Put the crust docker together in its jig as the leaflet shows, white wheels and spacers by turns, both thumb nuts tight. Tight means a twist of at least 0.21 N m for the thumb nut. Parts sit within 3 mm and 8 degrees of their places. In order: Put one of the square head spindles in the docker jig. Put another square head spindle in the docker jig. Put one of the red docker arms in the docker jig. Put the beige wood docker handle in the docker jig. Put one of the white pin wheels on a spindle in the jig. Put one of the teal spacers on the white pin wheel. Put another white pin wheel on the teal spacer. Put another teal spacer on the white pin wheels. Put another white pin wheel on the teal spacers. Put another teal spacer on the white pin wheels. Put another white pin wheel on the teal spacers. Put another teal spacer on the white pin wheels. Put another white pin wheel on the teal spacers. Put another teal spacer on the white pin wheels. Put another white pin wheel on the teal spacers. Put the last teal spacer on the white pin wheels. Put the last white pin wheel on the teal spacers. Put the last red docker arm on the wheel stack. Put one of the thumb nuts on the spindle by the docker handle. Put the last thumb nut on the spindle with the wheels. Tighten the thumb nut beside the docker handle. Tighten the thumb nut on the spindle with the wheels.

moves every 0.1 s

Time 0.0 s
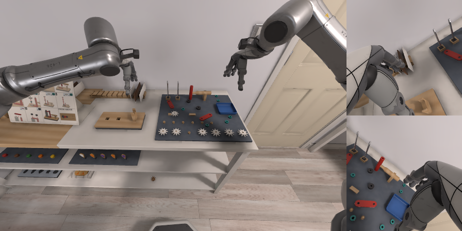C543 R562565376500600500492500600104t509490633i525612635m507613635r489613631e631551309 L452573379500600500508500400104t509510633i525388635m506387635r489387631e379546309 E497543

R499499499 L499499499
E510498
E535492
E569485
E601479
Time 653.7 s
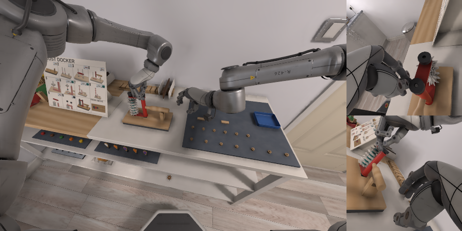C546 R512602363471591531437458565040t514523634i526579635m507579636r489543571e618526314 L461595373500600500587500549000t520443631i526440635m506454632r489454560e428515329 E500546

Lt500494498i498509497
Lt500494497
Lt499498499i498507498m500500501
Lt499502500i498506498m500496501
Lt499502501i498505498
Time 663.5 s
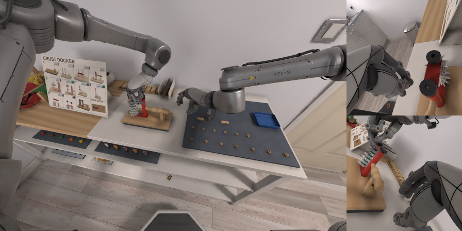C546 R512602363471591531437458565040t514523634i526579635m507579636r489543571e618526314 L460595365500600500587500549000t520442630i527441636m506456630r489454561e424512327 E500546

Lt500491496i496510496m500499501
Lt500491496r500500501
Lt500489494i497512495m500500499
Lt500488494
Lt500488493m500501499
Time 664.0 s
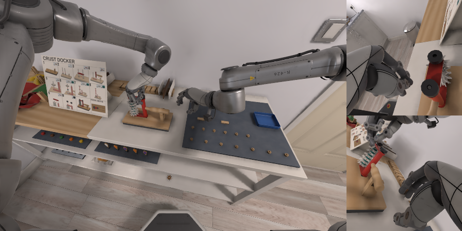C546 R512602363471591531437458565040t514523634i526579635m507579636r489543571e618526314 L460595364500600500587500549000t520442631i526441635m506455630r489454562e424512327 E500546

Lt501485492i497513494m500502499r500500499
Lt501485492
Lt501485492i496514495
L499500498t500487494i496512496m499501500
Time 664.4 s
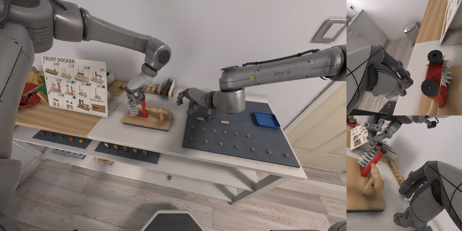C546 R512602363471591531437458565040t514523634i526579635m507579636r489543571e618526314 L460595364500600500587500549000t520442630i527441635m506455630r489454561e424512327 E500546

Lt500488494i496511496m499500500
Lt500492496i497509496m500498501
Lt500489494i497511495m501500500r500500501
Lt501485492i497514494m500502499
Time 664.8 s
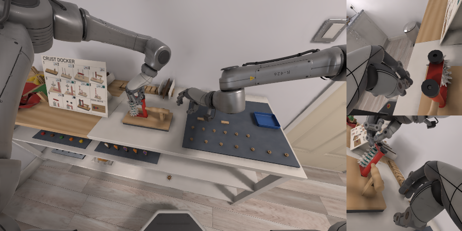C546 R512602363471591531437458565040t514523634i526579635m507579636r489543571e618526314 L460596364500600500587500549000t520442630i526441635m506455630r489454561e423512327 E500546

Lt501486493i497513495r499500500
Lt500490495i497511496m499500500r500500499
Lt500488493i496512495m500501499
Lt501487493
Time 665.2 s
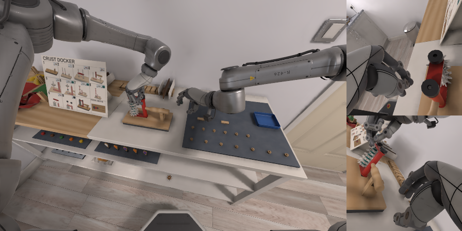C546 R512602363471591531437458565040t514523634i526579635m507579636r489543571e618526314 L460596364500600500587500549000t520442630i527441635m506456629r489454561e423512327 E500546

Lt501486492i496513494m500502499
L499498499t501485492
L499497499500499500500t500493496i497509496m500497501r500501502
L499494499500498500500t498505501i498505499m501491504r500502506
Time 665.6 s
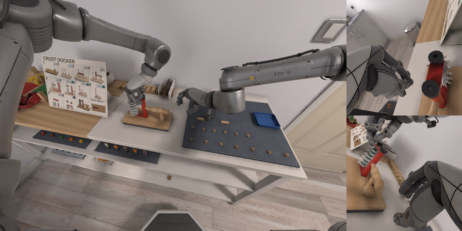C546 R512602363471591531437458565040t514523634i526579635m507579636r489543571e618526314 L460595364500600500587500549000t520442630i527441635m506455630r489455562e423512327 E500546

L500490499500496500500t497517504i499499500m501484506r500502509
L500486499500495500500t497514504i499501500m501488505r500501508
L499484501500493500500t497515504i500497500m501489504
L499484503500491500500t498508502i499499500m500495502r500500502
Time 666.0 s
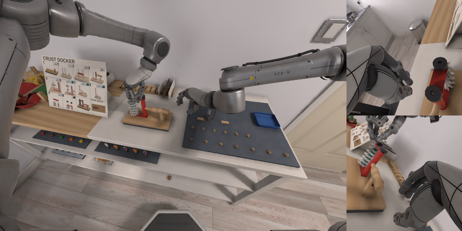C546 R512602363471591531437458565040t514523634i526579635m507579636r489543571e618526314 L460589365500600500582500557001t517458634i526440635m507441635r489456571e423510326 E500546

L500489504500489500500t499507500i499496500m500494500
L500495504499488500500t500502500i499499500m500499500
L499498504499487501500t499504500i500496500m500496500
L500498504499488501500t499506500i500494500m500494500
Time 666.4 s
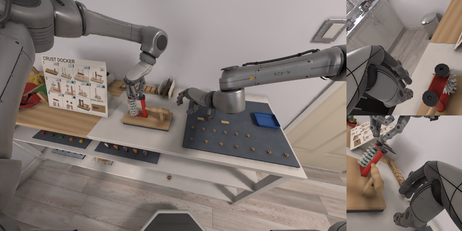C546 R512602363471591531437458565040t514523634i526579635m507579636r489543571e618526314 L460587367499600499571502571009t516462634i525437635m507437635r489456571e424512327 E500546

L500498505499488500500t499509500i500491500m500490500
L500499505499488500500t498511500i500489500m500489500
L500500506499487501500t498511500i500489500m500489500
L500500506499487501500t498510500i500490500m500490500
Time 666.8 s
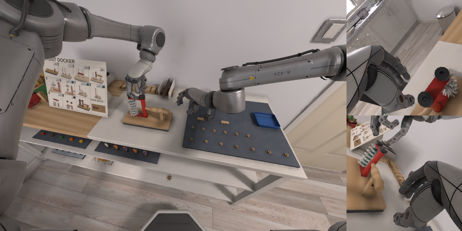C546 R512602363471591531437458565040t514523634i526579635m507579636r489543571e618526314 L460587370498600496557504582035t514475634i525424635m507424635r489456571e426515329 E500546

L500499506499488500500
L499499505499488500500
L499499506499488501500
L499500506499488501500
